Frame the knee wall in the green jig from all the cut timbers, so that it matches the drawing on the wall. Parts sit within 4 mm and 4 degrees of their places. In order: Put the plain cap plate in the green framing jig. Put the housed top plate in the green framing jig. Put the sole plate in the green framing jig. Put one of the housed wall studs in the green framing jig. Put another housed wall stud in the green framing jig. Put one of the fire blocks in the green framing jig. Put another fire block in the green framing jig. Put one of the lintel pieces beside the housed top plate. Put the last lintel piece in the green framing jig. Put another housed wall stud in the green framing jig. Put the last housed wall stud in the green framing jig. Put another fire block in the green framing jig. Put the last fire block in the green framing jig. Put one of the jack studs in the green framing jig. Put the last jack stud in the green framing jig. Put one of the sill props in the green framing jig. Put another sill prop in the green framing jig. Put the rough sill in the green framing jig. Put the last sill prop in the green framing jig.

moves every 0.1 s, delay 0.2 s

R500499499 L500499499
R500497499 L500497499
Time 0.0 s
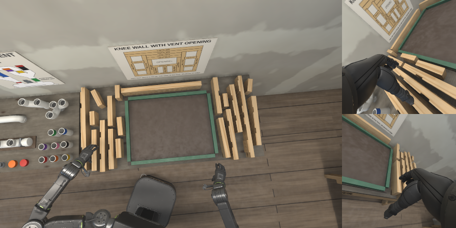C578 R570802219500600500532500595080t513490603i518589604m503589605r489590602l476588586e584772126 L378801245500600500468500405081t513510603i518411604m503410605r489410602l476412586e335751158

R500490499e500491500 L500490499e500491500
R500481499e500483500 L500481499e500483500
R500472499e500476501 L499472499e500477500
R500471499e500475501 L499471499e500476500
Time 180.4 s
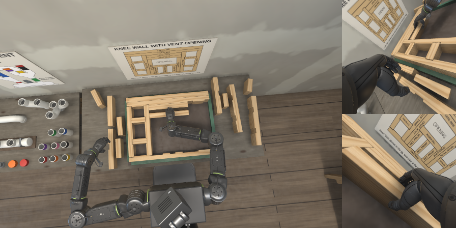C578 R495847321496596529488471595048t512508604i517570605m503569606r489570602l477572592e571793266 L396805258501600500461500408048t513491604i518430605m503431605r490430602l477428592e383768164

R502490496505500501500
R501490498505500501500
R501493502504500501500e499496502
R500496508
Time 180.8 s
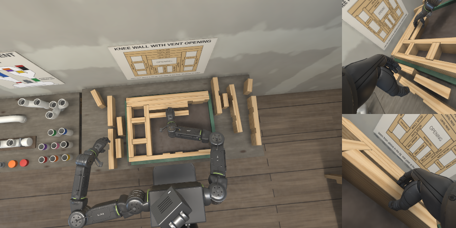C578 R495844320495594533488466593048t512509604i517570605m503570606r490570602l477572592e572792266 L396805258501600500461500408048t513491604i518430605m503431605r490430602l477428592e383768164

R500497512
R500495512
R500490508498500500500
R500482503495500499500
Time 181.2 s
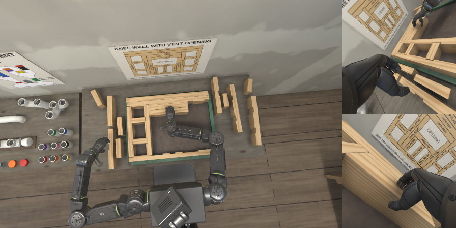C578 R495844323495594535488465593049t512508604i517570605m503570606r490570602l477572592e571791266 L396805258501600500461500408048t513491604i518430605m503431605r490430602l477428592e383768164

R501476500490500498500
R501473501485500498500
R503473501482501498500
R506475501481502498500e497474508
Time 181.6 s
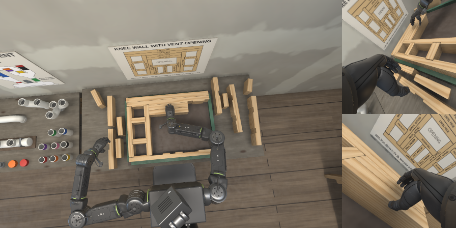C578 R495838325496596528488472595048t512508604i517570605m503570606r490570602l477572592e571788268 L396805258501600500461500408048t513491604i518430605m503431605r490430602l477428592e383768164

R516479500483504498500
R529483498487508499500e515477503
R544489496491512499500e525475501
R557494494496516500500e535470498
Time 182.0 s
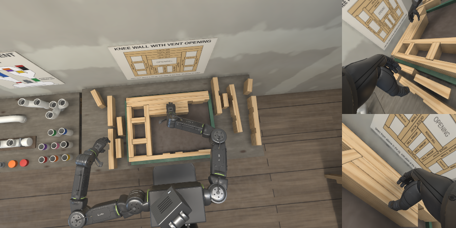C578 R499829324499600505492495600048t512508604i517570605m503570606r490570602l477572592e573778270 L396805258501600500461500408048t513491604i518430605m503431605r490430602l477428592e383768164

R565497493498518500500e539466495
R568500493499519500500e539464492
R569501494499520500500e535463491
R569501494500520499500e534470487
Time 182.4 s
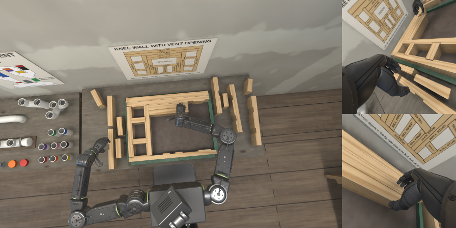C578 R519828322499600502512498599048t512508604i517570605m503570606r490570602l477572592e586767269 L396805258501600500461500408048t513491604i518430605m503431605r490430602l477428592e383768164

R569500493500520499500e532474485
R569500492500520499500e534480482
R569500492499520500500e534489480
R569500492499519500500e536496477
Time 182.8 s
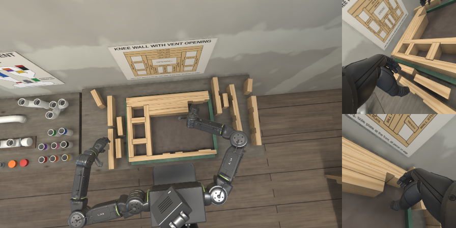C578 R543828320500600502535498594048t512508604i517570605m503570606r490570602l477572592e598757264 L396805258501600500461500408048t513491604i518430605m503431605r490430602l477428592e383769164

R569501492500519500500e534500476
R568501492500520499500e531501476
R567500493500520499500e529500475
R568499493500520499500e527502475
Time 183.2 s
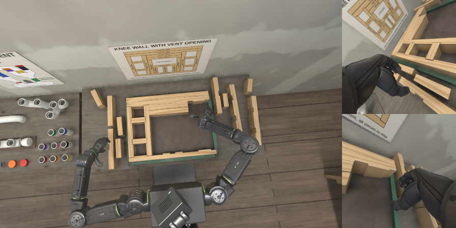C578 R564828318500600501553499585048t512508604i517570605m503570606r490570602l477572592e608756257 L396805258501600500461500408048t513491604i518430605m503431605r490430602l477428592e383768164

R568500493500519499500e525502474 Le500501500
R567500492500519500500e522503476
R566500492500519500500e519503477
R566499492500519500500e517502478
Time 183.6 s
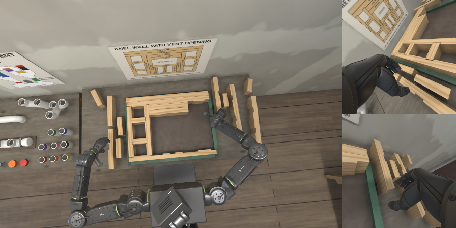C578 R587829316500600501571499570048t512508604i517570605m503570606r490570602l477572592e618757248 L396805258501600500461500408048t513491604i518430605m503431605r490430602l477428592e383768164

R566499493500519499500
R567497493500519499500
R567498492500520499500
R567499491500520499500
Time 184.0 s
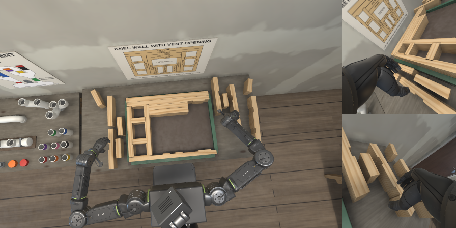C578 R610828314500600501586499552048t512508604i517570605m503570606r490570602l477572592e625758240 L396805258501600500461500408048t513491604i518430605m503431605r490430602l477428592e383769164

R566500492500519499500
R566500493501519500500e503502494
R566501493501519500500e501501499
R565501492501519499500e499502503
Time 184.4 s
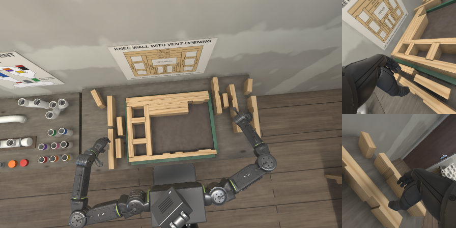C578 R633828312501600500595499530048t512508604i517570605m503570606r490570602l477572592e628759234 L397805258501600500461500408048t513491604i518430605m503431605r490430602l477428592e383769164

R559504493500517499500e497505506
R548510494500514499500
R533518496500510499500
R518526498
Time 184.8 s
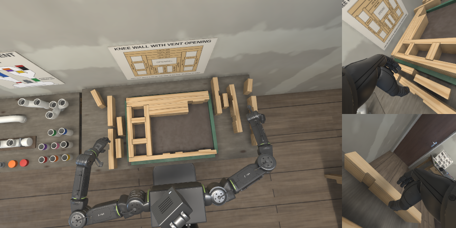C578 R655829309500600500600500509048t512508604i517570605m503570606r490570602l477572592e628760234 L397805258501600500461500408048t513491604i518430605m503431605r490430602l477428592e383769164

R508528499
R503523500
R501515500
hold
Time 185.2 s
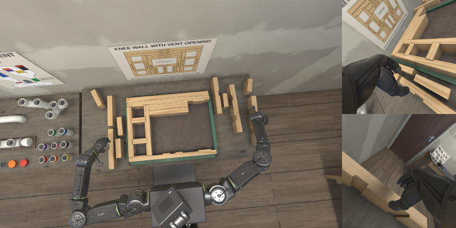C578 R662839309501600500600499502048t512508604i517570605m503570606r490570602l477572592e625765239 L397805259501600500461500408048t513491604i518430605m503431605r490430602l477428592e383769164

hold
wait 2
R500501500
R501503501
R501506503
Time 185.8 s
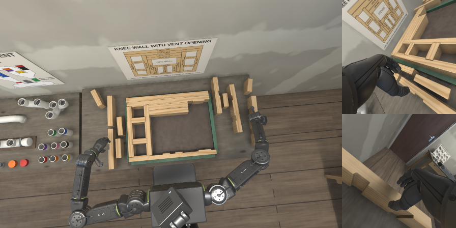C578 R662841309501600500600499502048t512508604i517570605m503570606r490570602l477572592e625766240 L397805258501600500461500408048t513491604i518430605m503431605r490430602l477428592e383769164

R501509504500500501500
R500513504
R500517504501500501500
R500519502
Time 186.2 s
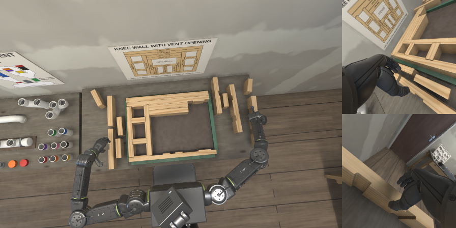C578 R663844310501600500600499502048t512508604i517570605m503570606r490570602l477572592e622768242 L397805258501600500461500408048t513491604i518430605m503431605r490430602l477428592e383769164

R500519500
R500515499500500500500
R500510499
hold
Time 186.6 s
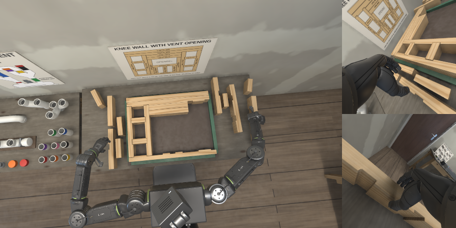C578 R663849311500600501600500502048t512508604i517570605m503570606r490570602l477572592e620771244 L397805258501600500461500408048t513491604i518430605m503431605r490430602l477428592e383769164

hold
R500500499
hold
hold
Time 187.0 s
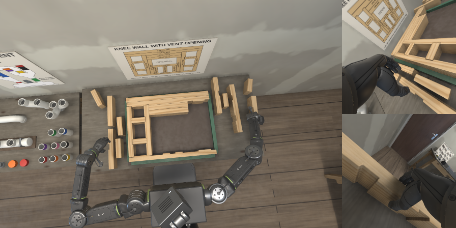C578 R663852311500600501600500502048t512508604i517570605m503570606r490570602l477572592e619773245 L397805258501600500461500408048t513491604i518430605m503431605r490430602l477428592e383769164

hold
Rt500505500i500495500m500494500r500495500l500495500
hold
Rt500505500i500495500m500494500r500495500l500495500
Rt500504500i500495500m500494500r500495500l500495500
Rt500504500i500495500m500494500r500495500l500495500
Rt500499500i500495500m500499499r500494500l500495500
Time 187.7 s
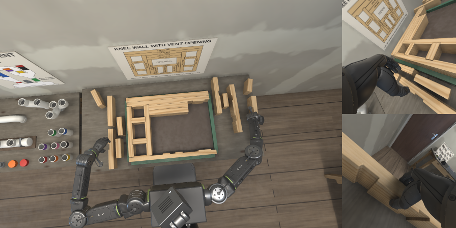C578 R663852311500600501600500502039t512513604i517565605m503564606r490565602l477567592e619773245 L397805258501600500461500408048t513491604i518430605m503431605r490430602l477428592e383769164

R499499499t501506499i500497499m500497498r500498499l500494500
Rt502522495i500490498m501493498r500497499
Rt503536488i500484495m501490497r500496499l500498500
Rt504538485i500482494m500489497l501497500
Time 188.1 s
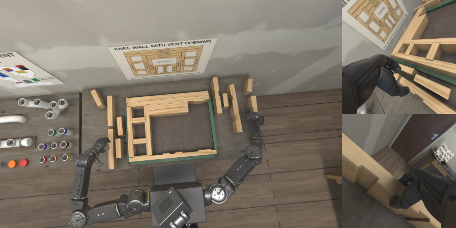C578 R663852311500600501600500502035t513513604i517561605m503561605r490561602l477560592e619773245 L397805258501600500461500408048t513491604i518430605m503431605r490430602l477428592e383769164

Rt504538485i499481494m500488496r500495499
hold
R499496498500500500500l500497499
R499492498500498500500
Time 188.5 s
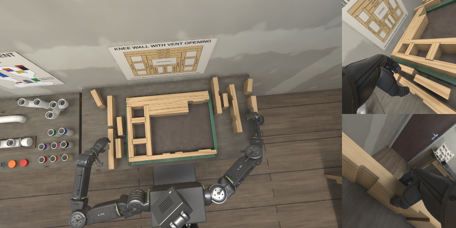C578 R663852311500600501600500503032t513516604i517560605m503561605r490561602l477560592e619773245 L397805258501600500461500408048t513491604i518430605m503431605r490430602l477428592e383769164

R500484498500497500500
R500473498500496500500
R499460498t500537485i500479494r500495499l500498500e512477487
R499449499501498500500
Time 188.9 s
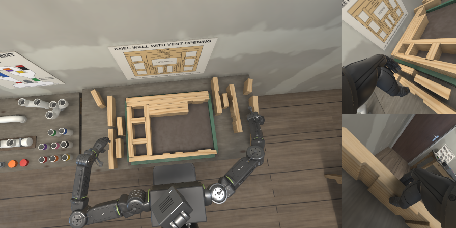C578 R663850311500600500600500505032t515516604i517561605m503560605r489559602l477558591e621772244 L397805259500600500461500408048t513491604i518430605m503431605r490430602l477428592e383769164

R499442500
R499441500
R499449499
R500461499
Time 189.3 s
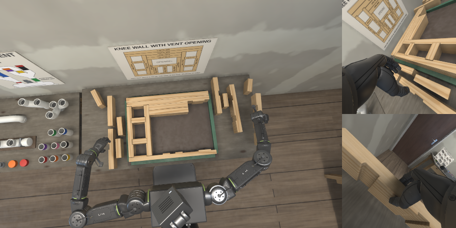C578 R662833311500600501600500508032t515516604i517561605m503560605r489559602l476558591e626764239 L397805258501600500461500408048t513491604i518430605m503431605r490430602l477428592e383769164

R500475499t499537485i500479493r501495499l501498500
R499486500
R499493499
hold
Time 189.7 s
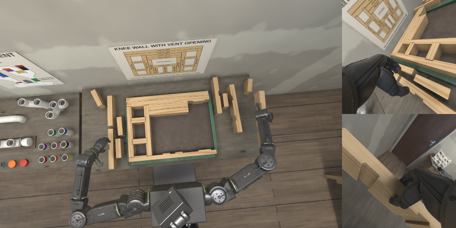C578 R663821311500600501600500508032t514516604i516560605m503560605r489559602l477558591e628759235 L397805259501600500461500408048t513491604i518430605m503431605r490430602l477428592e383769164

hold
R496497498500497500500t498538485m501489497
R492496497500494499500
R484496496500489499500
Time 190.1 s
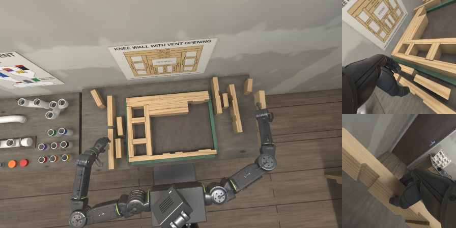C578 R663821311500600501600500508032t514516604i516560605m503560605r490559602l477558592e628759235 L397805259500600500461500408048t513491604i518430605m503431605r490430602l477428592e383769164

R477496496500484499500
R473496496500480499500
R471497495501478499500
R470497495501478499500
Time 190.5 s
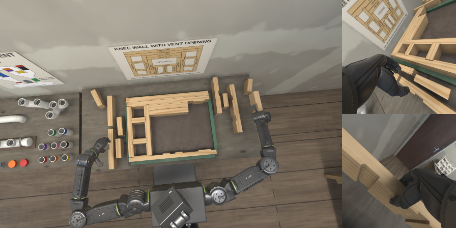C578 R657821311501600501598499522032t513516604i516560605m503560606r490559602l477558592e630759231 L397805259501600500461500408048t513491604i518430605m503431605r490430602l477428592e383769164

R470497495501477499500
R471497496501477499500
R471497496501477499500
R472497496501477500500
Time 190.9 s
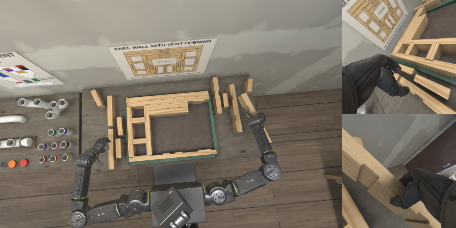C578 R646821309503600503586496550032t513516604i516560605m503560606r490559602l477558592e634760222 L397805259501600500461500408048t513491604i518430605m503431605r490430602l477428592e383769164

R472496496501478500500
R472497496501478500500
R472497496501477499500
R472497496501477499500
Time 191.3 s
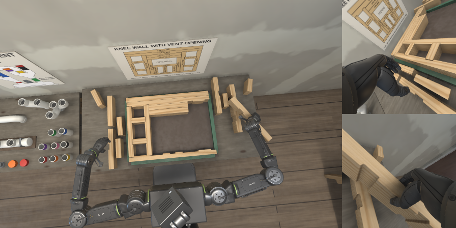C578 R636820308503600504569495572032t512516604i516560605m503560606r490559602l477558592e636761217 L397805259501600500461500408048t513491604i518430605m503431605r490430602l477428592e383769164

R472496496502477499500
R472497495502478500500
R472497495502478500500
R472497495501477500500
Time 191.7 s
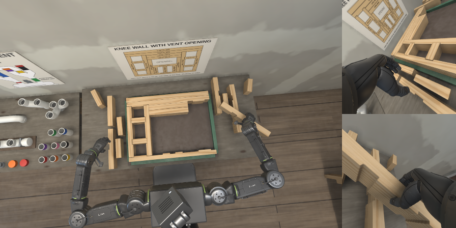C578 R627820307502600507547493588032t512516604i516560605m503560606r490559602l477558592e637762213 L397805259501600500461500408048t513491604i518430605m503431605r490430602l477428592e383769164

R472497495501477500500
R471497495501477500500
R471497495502478500500
R472497495502478501500
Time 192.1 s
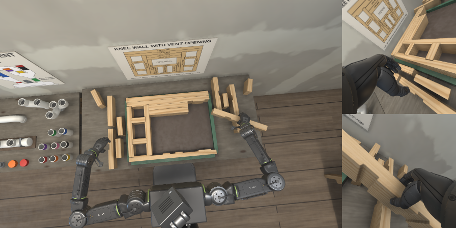C578 R618820306501600508525492597032t512516604i516560605m503560606r490559602l477558592e637763210 L397805259501600500461500408048t513491604i518430605m503431605r490430602l477428592e383769164

R472497495502478501500
R472497495502477501500
R472497496503477501500
R472497496503477501500
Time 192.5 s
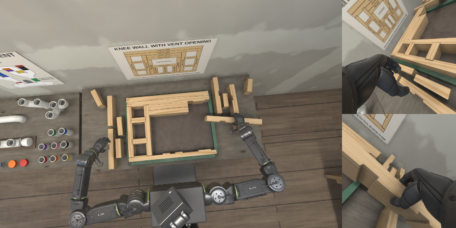C578 R608820305498599510498490599032t512515604i516560605m503560606r490559602l477558592e637763209 L397805259501600500461500408048t513491604i518430605m503431605r490430602l477428592e383769164

R472497495503478501500
R473497495503478502500
R473498495503477502500i501480494l500498500
R473498496503477502500
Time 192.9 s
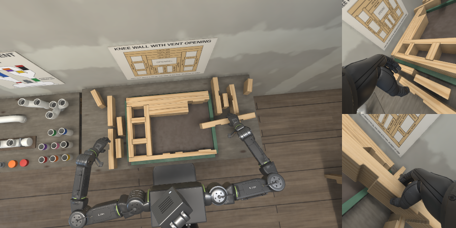C578 R597820304494599513468486594032t512515604i516560605m503560606r490559602l477558592e637763210 L397805259501600500461500408048t513491604i518430605m503431605r490430602l477428592e383769164

R472497497503477503500
R472497498503478503500
R473498498503478503500e496495517 Le499500501
R472498497502478503500
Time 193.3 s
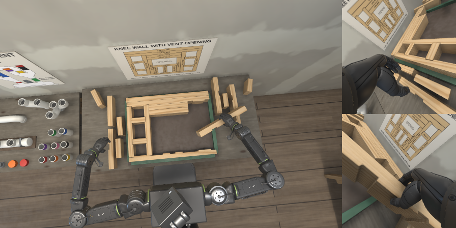C578 R589820303488598513446482583032t512515604i518560605m504560606r490560603l477559592e637763212 L397805259501600500461500408048t513491604i518430605m503431605r490430602l477428592e383769164

R473497497502478503500
R472497497502477503500
R472496497502477504500
R472496496502477504500
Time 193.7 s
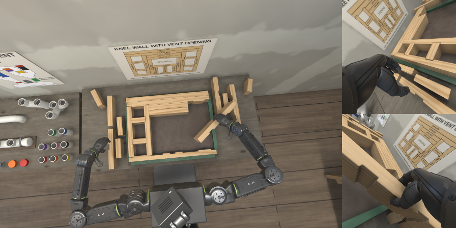C578 R578820302481597512425478562032t512515604i518560605m504560606r490560603l477559592e634761220 L397805259501600500461500408048t513491604i518430605m503431605r490430602l477428592e383769164

R472496496502478504500
R473497497502478504500e489500526
R473497497501478504500e487500529
R473497497501478504500
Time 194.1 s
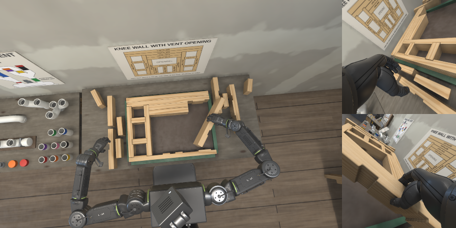C578 R569820301475596508413474542032t511515604i518559605m504560606r490560603l477559592e632762226 L397805259501600500461500408048t513491604i518430605m503431605r490430602l477428592e383769164

R472497496501478504500
R472496497500478504500
R472497497500478504500t502538485i499482494m500490497
R474497497500478503500
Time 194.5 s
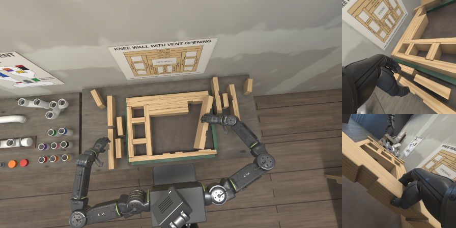C578 R558820300468595500406469514032t511515604i518559605m504560606r490560603l477559592e626763237 L396805259501600500461500408048t513491604i518430605m503431605r490430602l477428592e383769164

R476498496500479503500e480513525
R481497496500484503500e484513518 Le499497501
R486498497500489502500e488512513
hold
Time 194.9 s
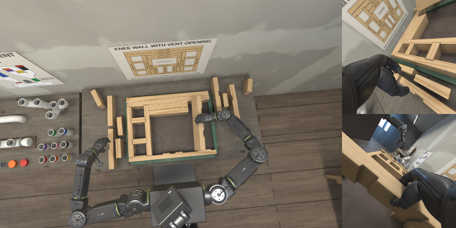C578 R549819300466594492407465491032t511515604i518559605m503560606r490560603l477559592e620766246 L396805259501600500461500408048t513491604i518430605m503431605r490430602l477428592e383769164

Rt503539484
hold
hold
hold
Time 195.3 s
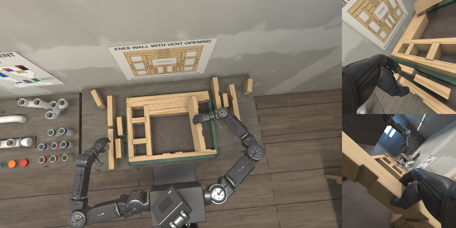C578 R547819299466593490408465486032t512515604i518560605m503560606r490560603l477559592e618768248 L396805259501600500461500408048t513491604i518430605m503431605r490430602l477428592e383769164

R501501499500500501500
R501505499499500501500
R501507499
R501508499499500501500e498511500
R501508499
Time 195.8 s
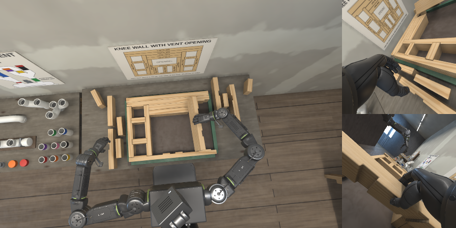C578 R547821299465593489408464487032t512515604i518560605m503560606r490560603l477559592e618769248 L396805259501600500461500408048t513491604i518430605m503431605r490430602l477428592e383769164

R501508499499500501500
R502505499500501501500
R503502499500503501500
R504500499500504500500
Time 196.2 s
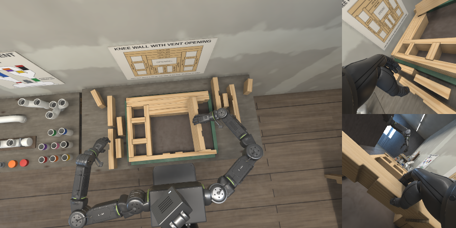C578 R547825299464593488408463487032t512515604i518560605m503560606r490560603l477559592e617772248 L396805259501600500461500408048t513491604i518430605m503431605r490430602l477428592e383769164

R504499499500504500500
R504500499500504500500
R503500499500503499500
R498500499501502493500
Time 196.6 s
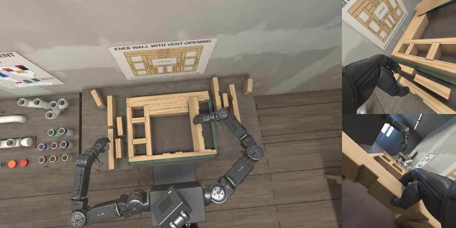C578 R548826299463593490408463492032t512515604i518559605m503560606r490560603l477559592e619772246 L396805258501600500461500408048t513491604i518430605m503431605r490430602l477428592e383769164

R491499500501501486500
R486499500501500481500t505539484r501494498l499497500
R485499499501500480500
R485500499501500479500e485480517
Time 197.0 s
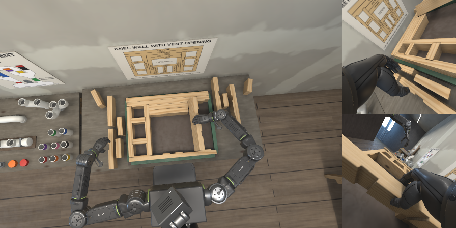C578 R547827300473596491404472492032t511515604i518559605m503560606r490560603l477560592e618771247 L397805258501600500461500408048t513491604i518430605m503431605r490430602l477428592e383769164

R486500499501500480500e482480519
R489500500501499486500e484486516
R493499501t505539484r500495499l500496500e490493509
R495498502501499498500
